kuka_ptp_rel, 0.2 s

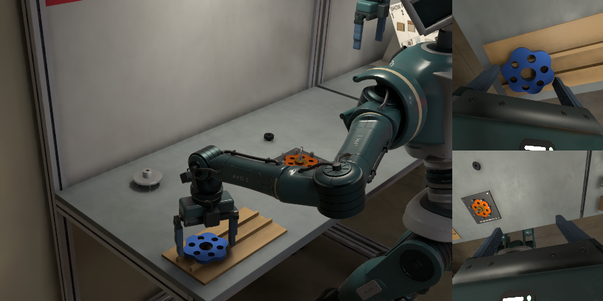R joints 127 51 -91 115 -56 105 -112, 339 -200 331, -1 -1 -100, 0 -100 1, 110. L joints 102 113 -113 109 82 -81 -30, 242 556 37, 0 -1 -100, -45 -89 1, 110. Torso joints 372. Base. Camera -495 1285 818, 61 -65 -46, -72 -69 3

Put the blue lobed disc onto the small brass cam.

L: PTP_REL {A1 -0.21, A2 -0.15, A3 -0.57, A4 -0.22, A5 -0.11, A6 0.77, A7 -0.01}
